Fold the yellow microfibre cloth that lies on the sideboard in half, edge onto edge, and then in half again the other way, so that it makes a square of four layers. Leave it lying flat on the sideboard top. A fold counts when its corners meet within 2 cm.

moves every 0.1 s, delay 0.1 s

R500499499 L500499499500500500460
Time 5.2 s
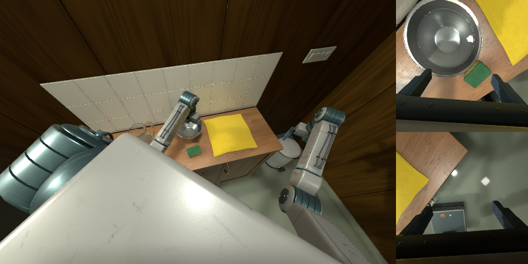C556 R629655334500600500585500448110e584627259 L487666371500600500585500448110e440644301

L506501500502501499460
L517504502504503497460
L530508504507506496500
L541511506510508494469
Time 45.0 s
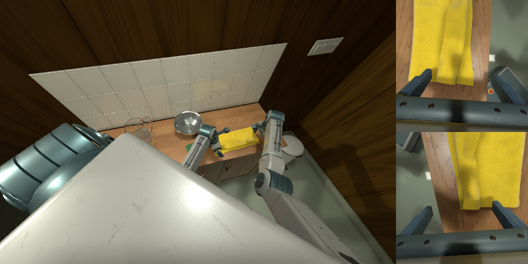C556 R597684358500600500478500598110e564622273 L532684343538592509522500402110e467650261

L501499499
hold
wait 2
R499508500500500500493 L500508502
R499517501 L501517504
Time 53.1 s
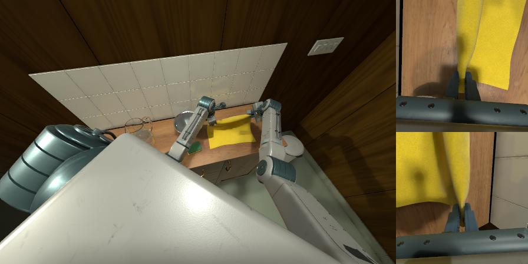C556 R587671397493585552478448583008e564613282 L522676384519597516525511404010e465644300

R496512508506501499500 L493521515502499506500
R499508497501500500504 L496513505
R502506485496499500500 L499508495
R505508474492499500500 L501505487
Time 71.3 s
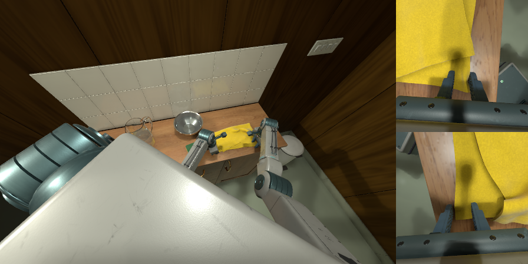C556 R594697356500600500478500598027e564624272 L528696344534594508522501402027e463650262

R500501498500500500493
L500501499500500500493
R499501498499500500493
L500501499500500500495
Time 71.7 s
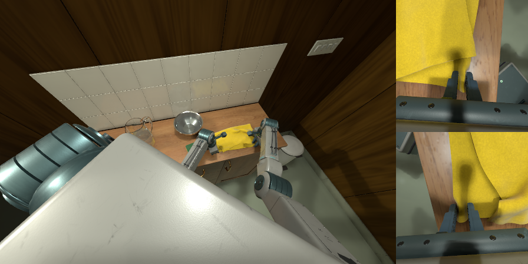C556 R594697356500600501478499598020e564624272 L528696344534594508522500402013e463650262

R499501498499500500495
L500501499499500500497
R500501498500500500497
hold
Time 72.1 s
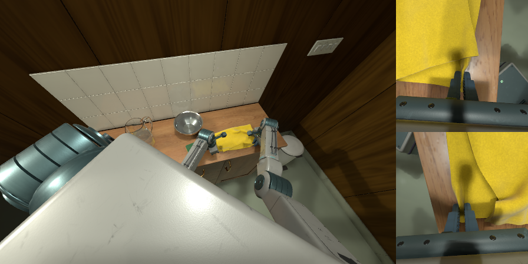C556 R594697356500600500478500598007e564624272 L528696344534594508522500402005e463650262

hold
L500501498500500500497
R500501498499500500497 L500501499500500500504
hold
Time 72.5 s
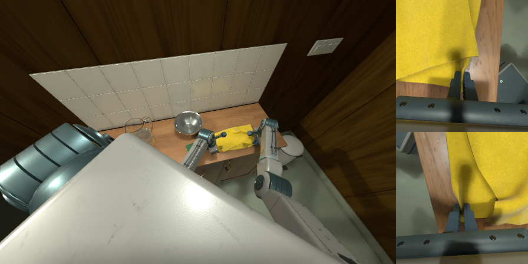C556 R594697356500600501478499598007e564624272 L528696344534594508522500402004e463650262

L500501499
hold
hold
R500501498500500500504
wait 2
R499492499 L500491500
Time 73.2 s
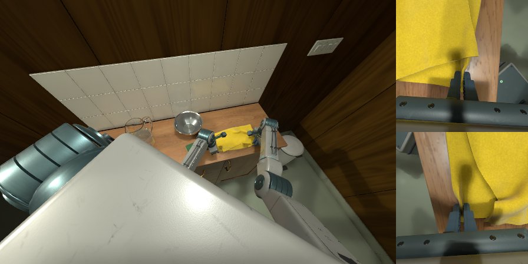C556 R594697356499600500478500598005e564624272 L528696344535594508522500402005e463650262

R499481501 L499480501
R498466504501500500500 L499467503
R498454506 L498459503500501499500
R498447506502500500500 L498451504
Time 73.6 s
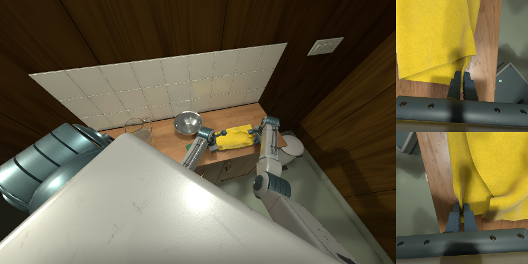C556 R593691356499600500478500598006e562624271 L528690344534594508522500402005e463650262

R498444507502500500500 L498447504500500498500
R498443506504500501500 L499445503501500497500
R499442504505500502500 L500446501501500495500
R500442501506500503500 L500446499501500494500
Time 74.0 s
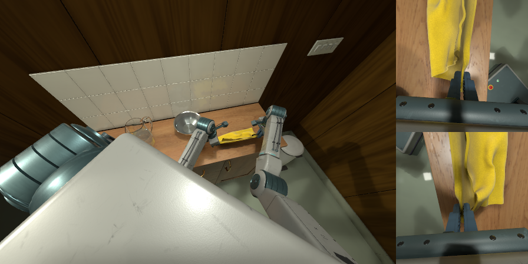C556 R593670359499600505478495598006e559623273 L528670346537592508522500402005e466650267

R500441499507500504500 L500444497501500493500
R499442498510500504500 L500443496502500492500
R500444496512500504500 L500444495502500490500
R500448493515500504500 L501445493502501489500
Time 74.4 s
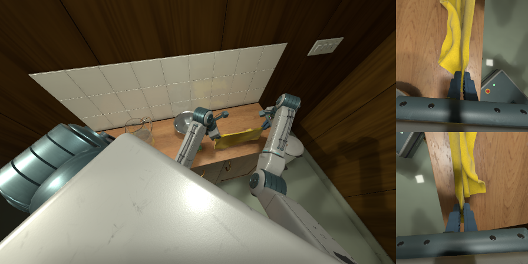C556 R593652359495599513479486597006e559623273 L528653346544589510522500402005e466650271

R501450491517500504500 L501447490502501488500
R501452489519500504500 L502448488503500487500
R502452488519500504500 L502449487503500487500
R502454488518500503500 L503451487503500487500
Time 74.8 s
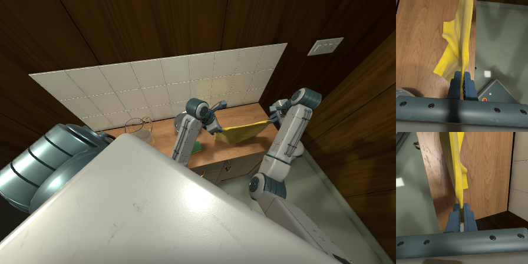C556 R593634357491594532480466592006e559626270 L528635343556582512522500402005e465649277

R502457489516500502500 L503456487502500489500
R502465490513500501500 L502465490502500491500
R501473493510501501500 L501473492502500493500
R501484495 L501484495
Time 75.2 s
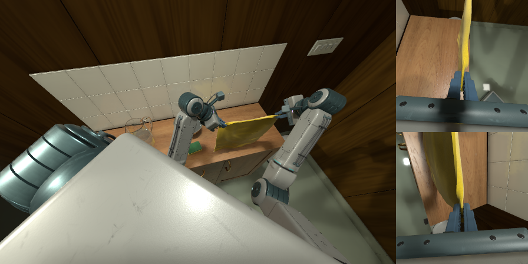C556 R594618353488585552481447583006e562629266 L529618339568572515522500402005e465649282

hold
L500497498500501499500
hold
L499499499
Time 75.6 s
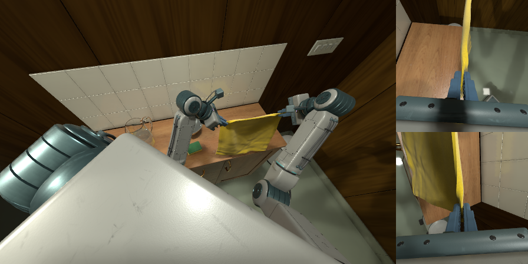C556 R594615352488583555482444581006e562629265 L529615338570570515521500402005e465649282

hold
hold
hold
hold
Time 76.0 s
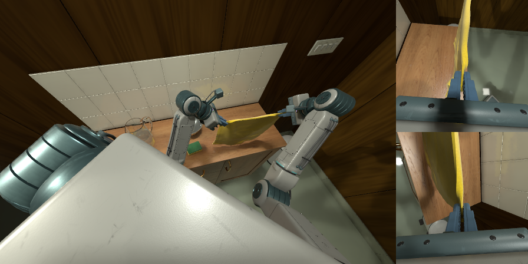C556 R594615352488583555482444581006e562629265 L529615338570570515521500402005e464649282

hold
hold
hold
hold
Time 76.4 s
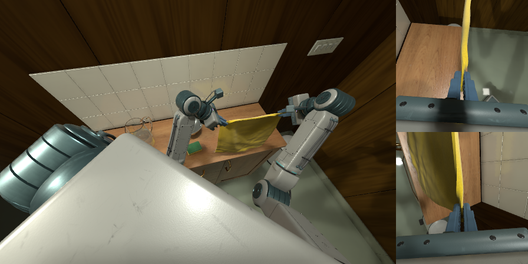C556 R594615352488583555482444581006e562629265 L529615338570570515521500402005e464649282

hold
hold
hold
hold
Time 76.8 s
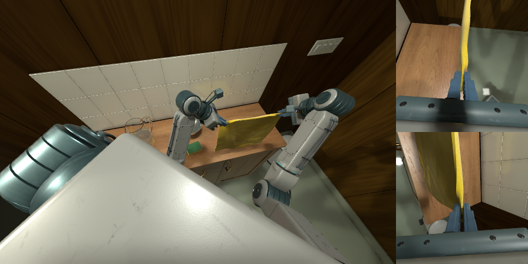C556 R594615352488583555482444581006e562629265 L529615338570570515521500402005e464649282

hold
hold
hold
hold
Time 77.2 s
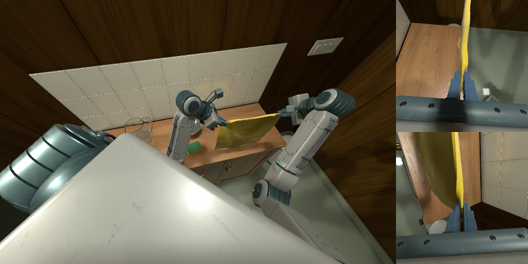C556 R594615352488583555482444581006e562629265 L529615338570570515521500402005e464649282

hold
hold
hold
hold
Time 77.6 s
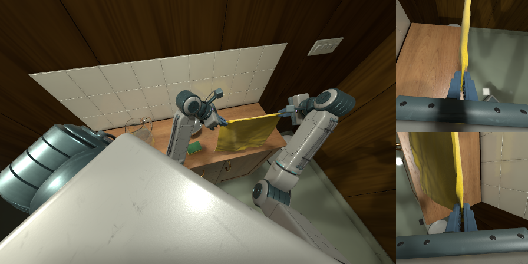C556 R594615352488583555482444581006e562629265 L529615338570570515521500402005e464649282

hold
hold
hold
hold
